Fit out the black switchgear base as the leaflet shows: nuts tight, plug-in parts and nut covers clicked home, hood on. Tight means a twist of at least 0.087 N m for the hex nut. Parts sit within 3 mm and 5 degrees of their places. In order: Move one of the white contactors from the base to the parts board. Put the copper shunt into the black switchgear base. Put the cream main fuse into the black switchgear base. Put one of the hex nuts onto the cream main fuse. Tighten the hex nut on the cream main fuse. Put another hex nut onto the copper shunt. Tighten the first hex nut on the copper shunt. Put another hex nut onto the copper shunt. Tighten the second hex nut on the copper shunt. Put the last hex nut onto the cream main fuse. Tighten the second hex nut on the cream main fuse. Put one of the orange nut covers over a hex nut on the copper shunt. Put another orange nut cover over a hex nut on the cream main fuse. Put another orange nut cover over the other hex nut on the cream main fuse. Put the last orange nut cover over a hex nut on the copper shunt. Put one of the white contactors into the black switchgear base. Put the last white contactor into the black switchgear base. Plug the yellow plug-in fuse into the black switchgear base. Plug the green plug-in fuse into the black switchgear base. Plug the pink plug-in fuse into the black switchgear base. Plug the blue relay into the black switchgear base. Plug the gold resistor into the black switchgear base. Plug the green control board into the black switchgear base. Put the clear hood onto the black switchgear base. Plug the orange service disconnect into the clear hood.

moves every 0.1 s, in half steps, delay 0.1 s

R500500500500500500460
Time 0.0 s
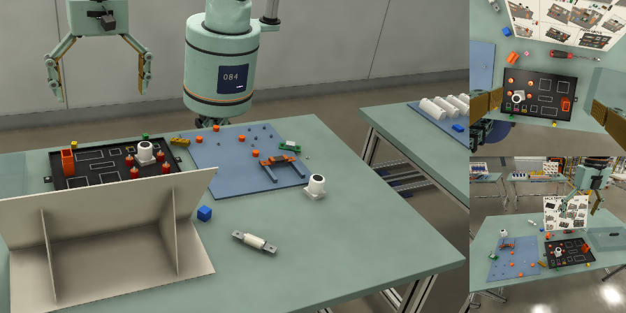C534 R433635504500600500408500462176e468486597

R509500513500492500460
R521502534500478500460
R536504556500464500500
R545506569500454500460
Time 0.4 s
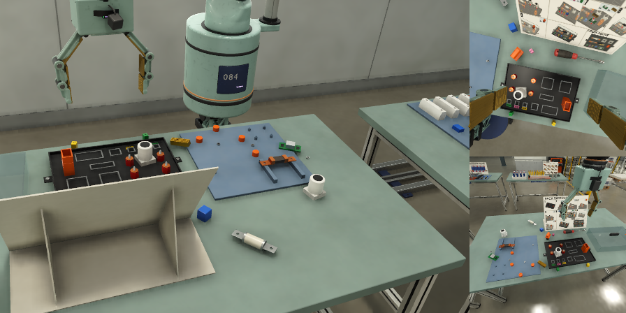C534 R436635508500600500412500452158e469484599

R549506575500448500460
R550504580502448499460
R547504577502450499460
R544506572503452498460
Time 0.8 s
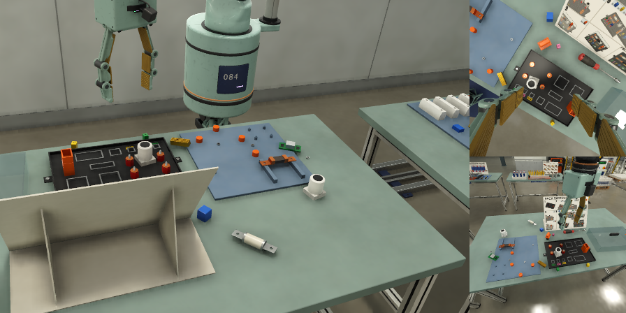C534 R446636524499600498435498424100e475476608

R538504559504462499467
R525504541504474499500
R515502521503486498500
hold
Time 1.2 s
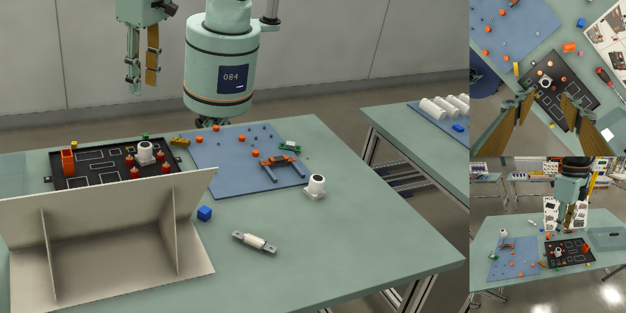C534 R453637535499600499456498410060e479470615

hold
hold
hold
hold
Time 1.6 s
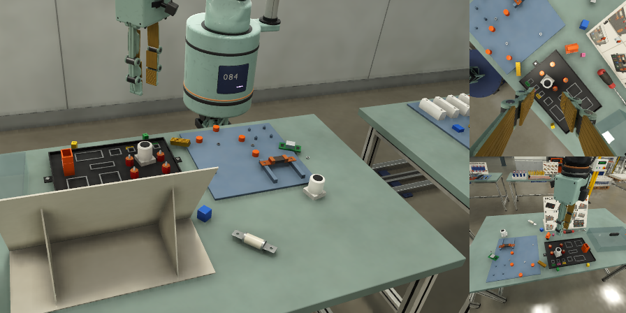C534 R453637535500600500457500410060e479470615

R500508500e499508498
R500520500e500520500
R500534500e500536500
R500546500e501544497
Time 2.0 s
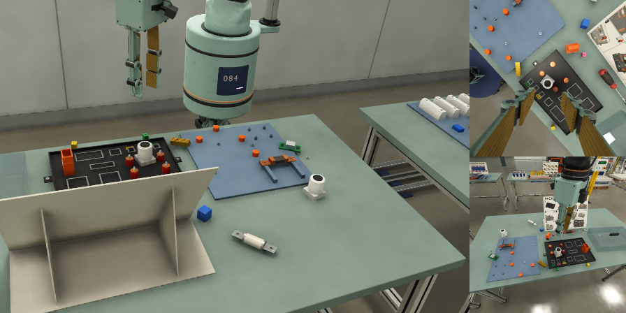C534 R453640535500600500457500410060e479472615

R500556500e498548494
R500552500e499546496
R500544500e500544500
R500540500e501542502
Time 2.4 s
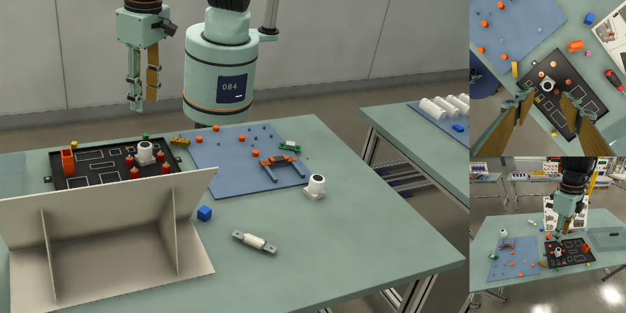C534 R453651535500600500457500410060e479481614

R500542500e500544500
R500544500e500544500
R500542500e501544502
R500546500e500544500
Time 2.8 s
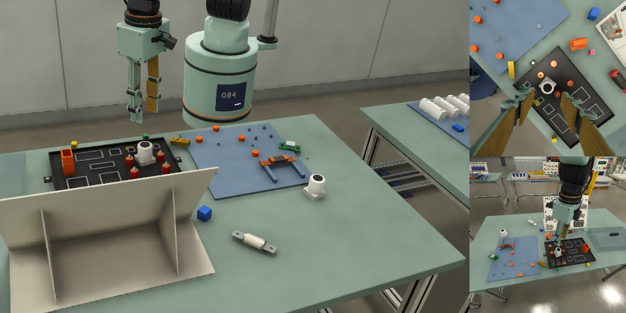C534 R453659535500600500456500410060e479490614

R500542500e500544500
R500544500e500544500
R500542500e501544502
R500542500e501544502
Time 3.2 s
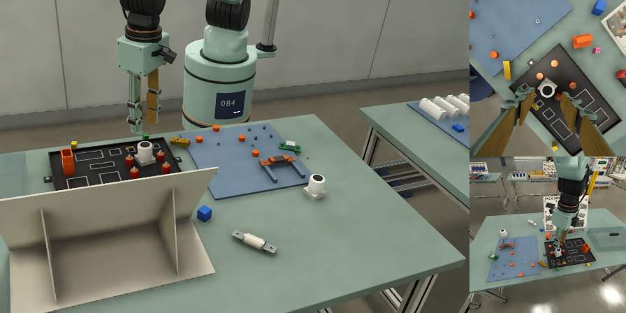C534 R453668535500600500456500410060e479499614

R500534500e502540506
R500524500e503530508
hold
hold
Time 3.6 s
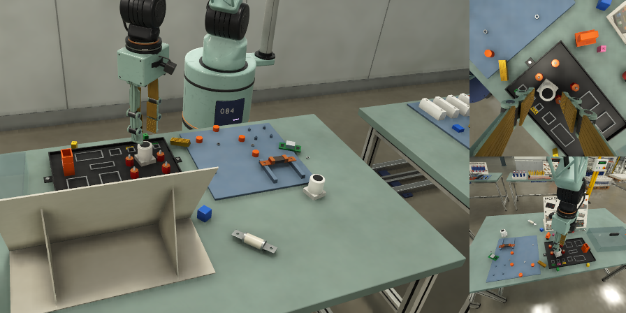C534 R453675535500600500456500410060e479507615

hold
hold
hold
R499522503
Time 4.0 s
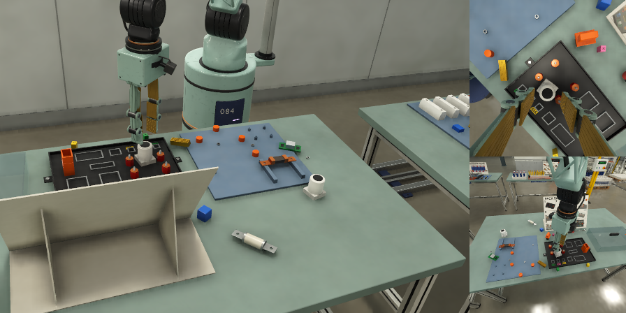C534 R453675535500600500456500410060e479507615

R499542503
R499554503
R501548502501500502500
R500540500
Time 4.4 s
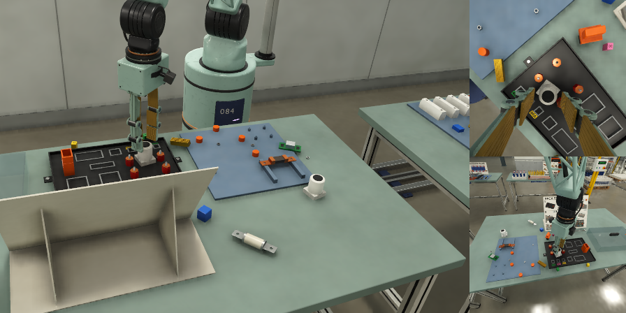C534 R453683536500600500456500410060e478510611

R501534497
R498518501
R501508502
hold
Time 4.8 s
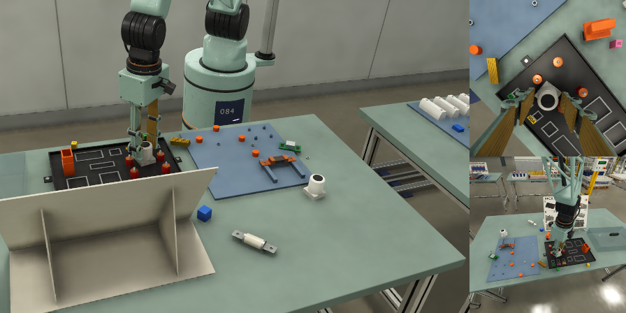C534 R453688535500600501457501410060e477513607

R500500500500500500460
R500500500500500500460
R500500500500500500460
R500500500500500500460
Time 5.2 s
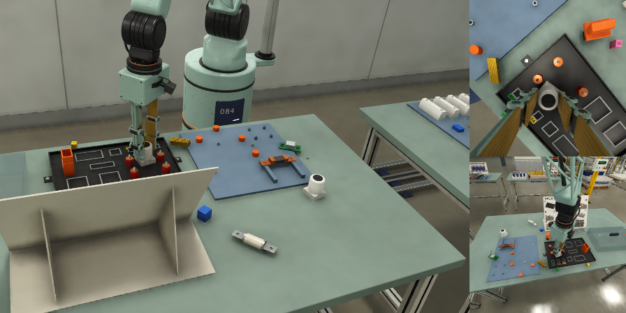C534 R453688536500600501457500410041e477513607

R499500498500500500490
R500500500500500500490
R500500500500500500490
hold
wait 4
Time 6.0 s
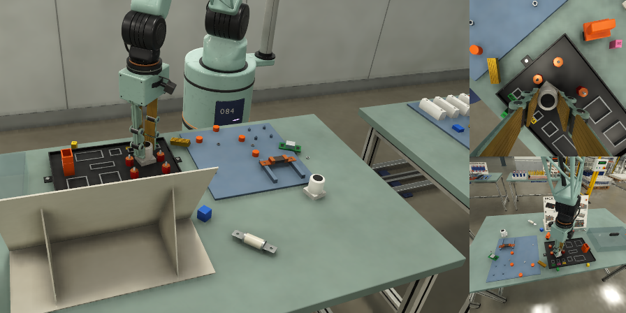C534 R453688535500600501457500410041e477513607

R500472500
R503442501
R519416504
R541422506500498500500
